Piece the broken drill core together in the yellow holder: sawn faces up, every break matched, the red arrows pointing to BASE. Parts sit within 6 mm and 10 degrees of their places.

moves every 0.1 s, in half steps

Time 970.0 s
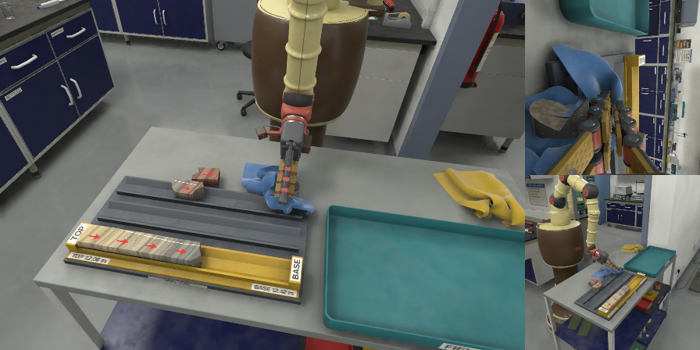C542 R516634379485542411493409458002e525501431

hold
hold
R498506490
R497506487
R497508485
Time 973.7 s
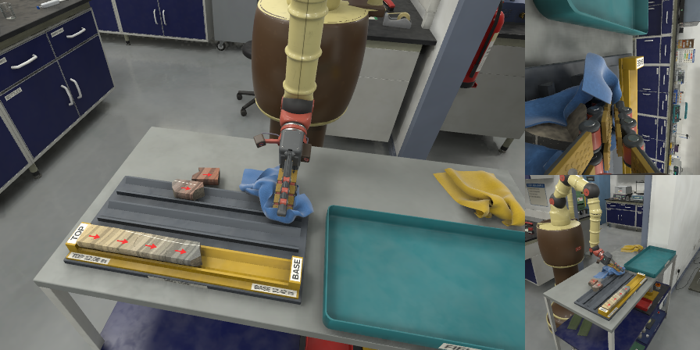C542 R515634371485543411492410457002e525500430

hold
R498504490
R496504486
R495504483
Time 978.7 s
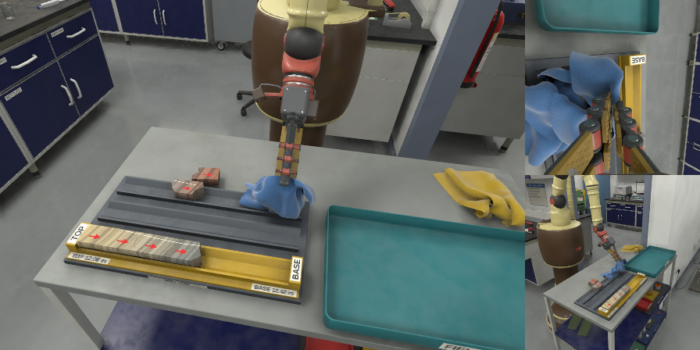C542 R515614374488576436487435425002e527458443

R503480525538500492500
R503480525539500493500
R503480525539500493500
R504480524538500492500
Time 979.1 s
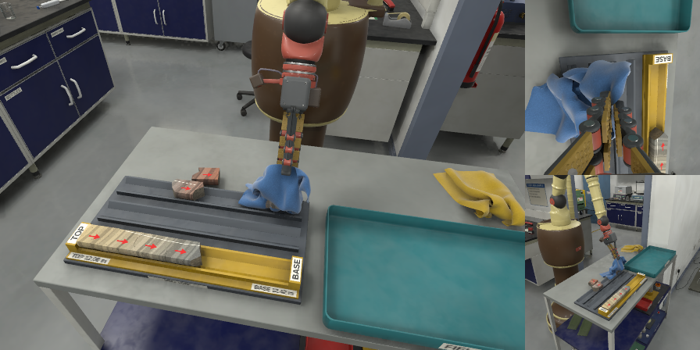C542 R516610380493592461484460410002e528449447

R503482525538500492500
R501484527539500493500
R501484524536500494500
R502486523533500494500
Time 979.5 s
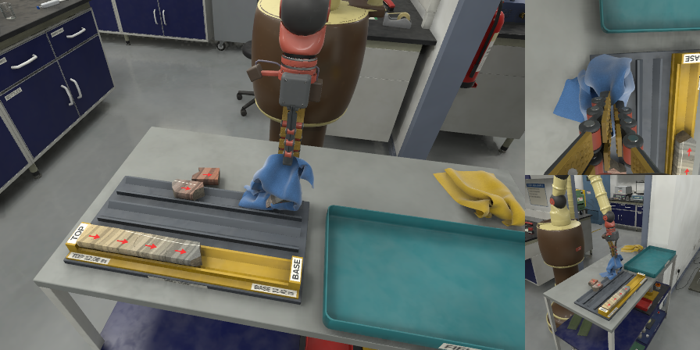C542 R517607385498599486483486402002e528447446

R502486517525500495500
R501490514518500497500
R501492508
hold
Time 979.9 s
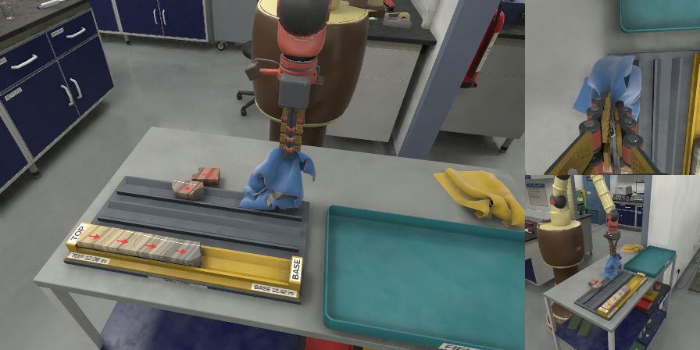C542 R518605387500600500483500402002e527447444

R499496502
hold
hold
hold
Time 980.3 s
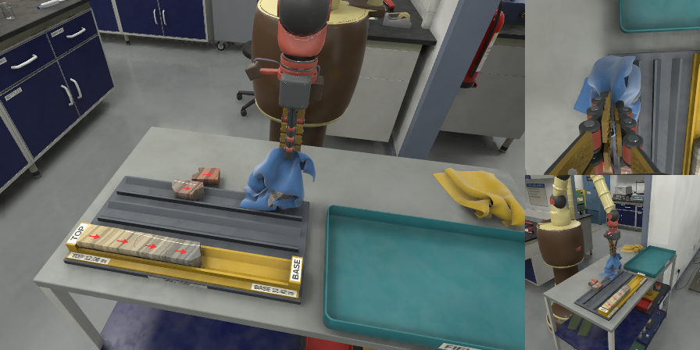C542 R518605387500600500483500402002e527447444

Re497504482
R497498503
hold
hold
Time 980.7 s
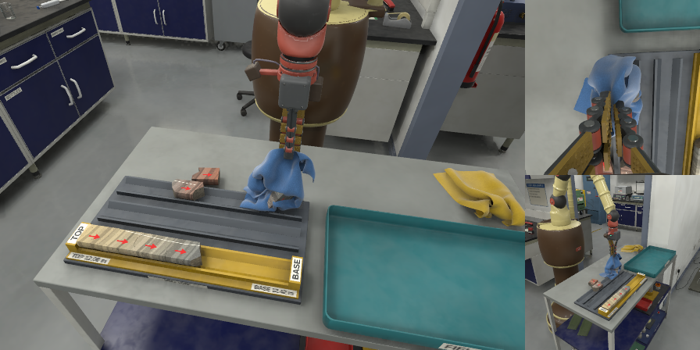C542 R517605387500600500483500402002e527447443

R499496502
hold
hold
R499496502
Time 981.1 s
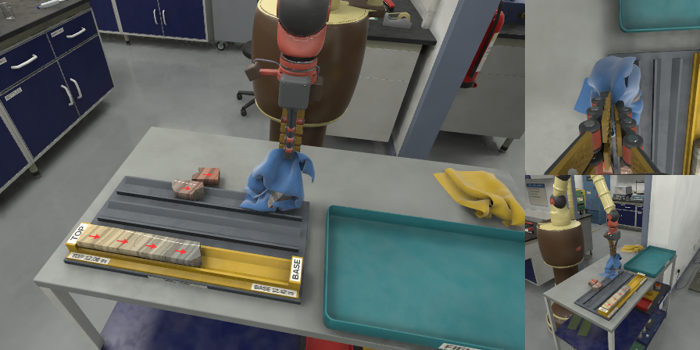C542 R517605387500600500483500402002e527447443

hold
hold
hold
R497486503
R496476505
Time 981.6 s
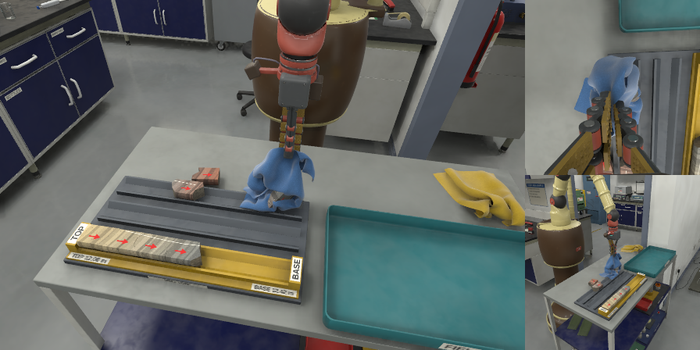C542 R517604387500600499483499402002e527447443

R495468506
R494470508
R495470506
R498468506
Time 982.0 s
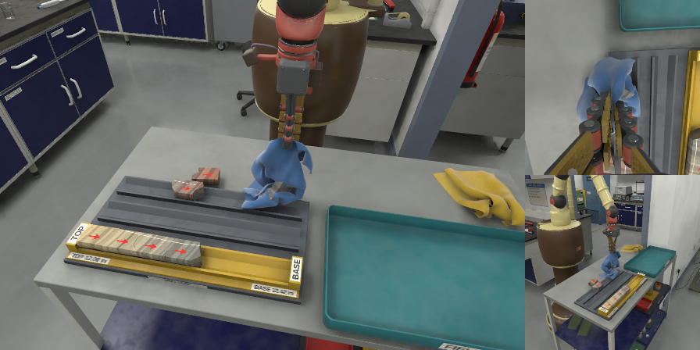C542 R516598388500600499482499402002e527443447

R498468506
R498472506
R497480503
hold
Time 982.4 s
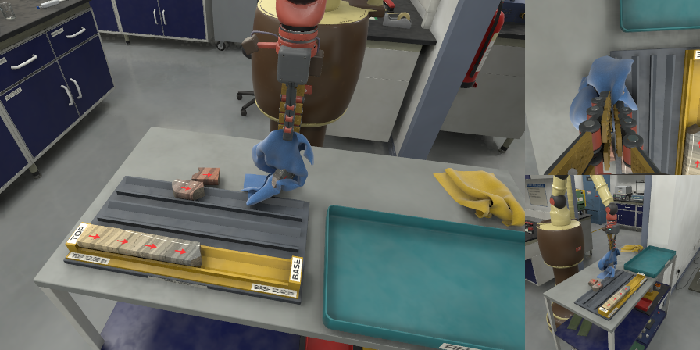C542 R516594388500600500482500402002e528440450

hold
hold
hold
hold
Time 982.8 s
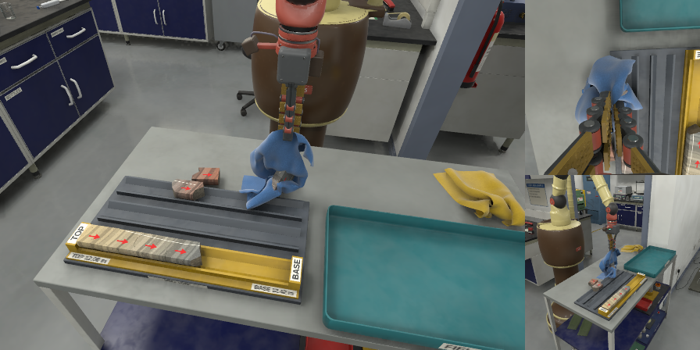C542 R516594388500600500483500402002e528440450

hold
hold
hold
R501496506500508500500
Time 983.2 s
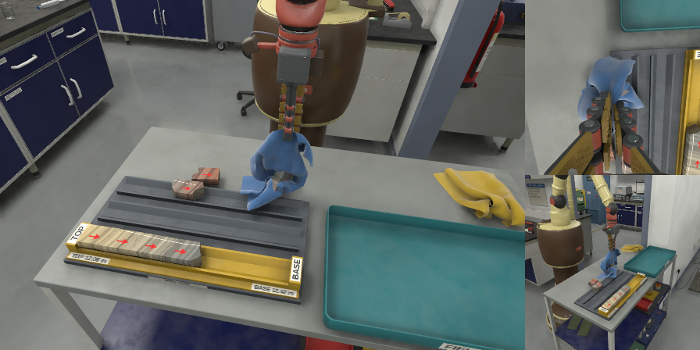C542 R516594388500600500482500402002e528440450

R503496513500516500500
R505496522500524500500
R507494529500530500500
R507494532500534500500
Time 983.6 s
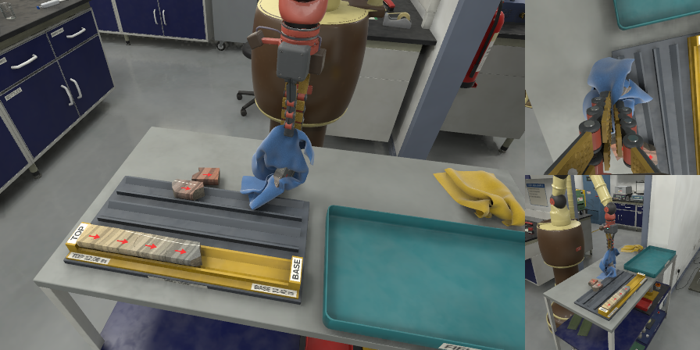C542 R518594392500600499464499407002e528438452

R507494532501538498500
R507494532501538498500
R507494529500538500500
R507496532502538501500
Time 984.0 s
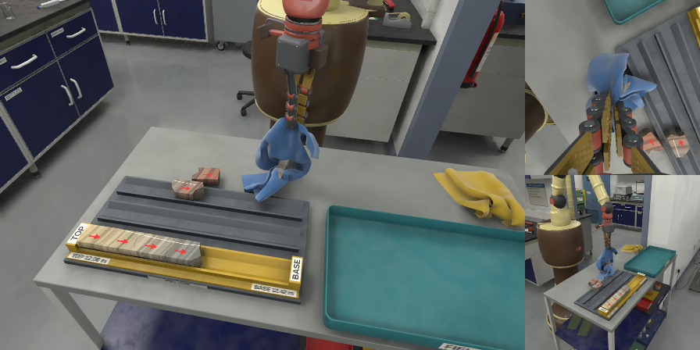C542 R519593398500600500443500418002e529436455

R507496532500538500500
R507496532500538500500
R507496532500538500500
R507496532501538498500
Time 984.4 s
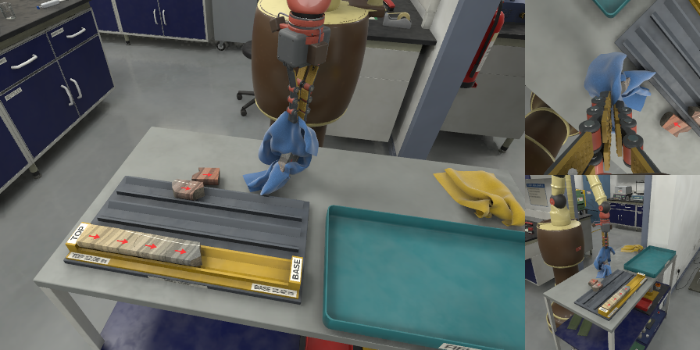C542 R521593405500600500420500440002e530435458

R507496532501538498500
R507496532500538500500
R507496529500538500500
R507496529500536500500
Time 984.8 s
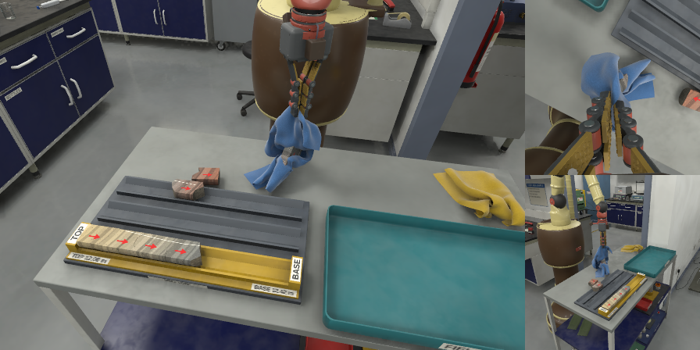C542 R523594411500600500407500464002e531433461

R506498528500534500500
R504496521500526500500
R503496515501518498500
R499496507
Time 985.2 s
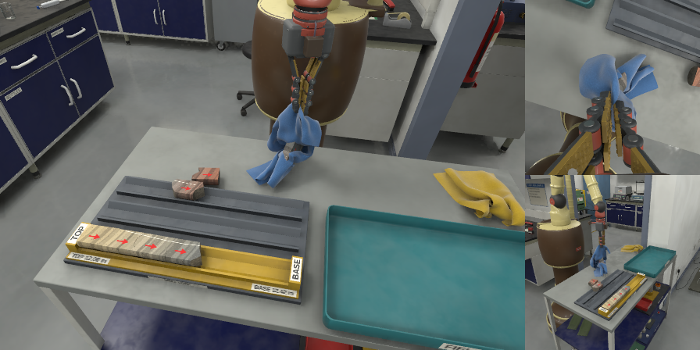C542 R524594415500600500402500480002e532432463

hold
hold
R499496502499500502500
hold
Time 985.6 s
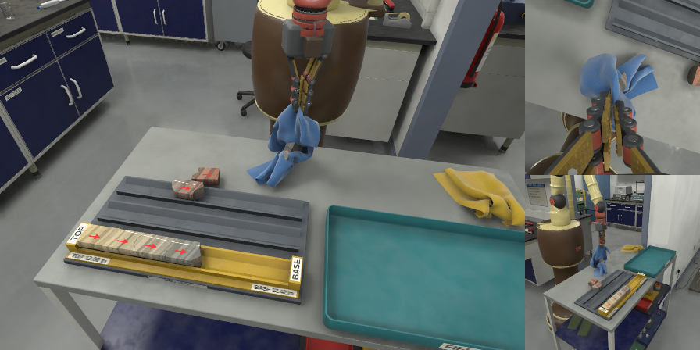C542 R524594414500600500402500480002e532432463

hold
hold
hold
hold
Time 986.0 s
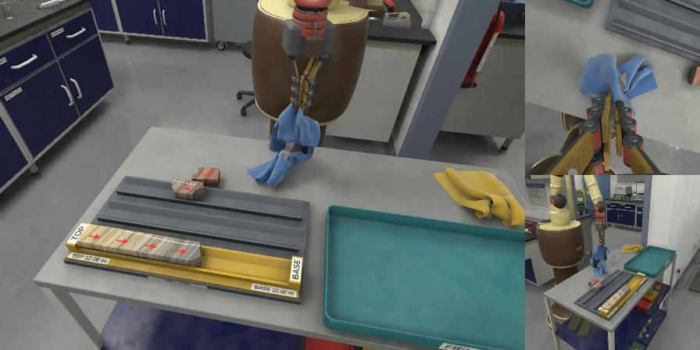C542 R524594414500600500402500480002e532432463

hold
R499496502500508500500
R499496502500516500500
R499496502500524500500e498500490
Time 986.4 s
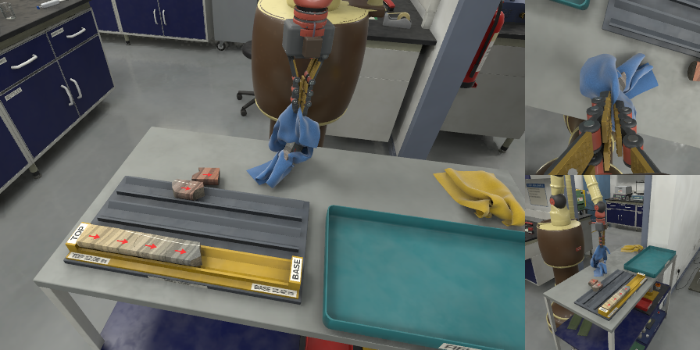C542 R524594414500600500401500488002e532432463

R497496503498532499500
R499496502498538499500
R499496504500538500500
R499494502500538500500
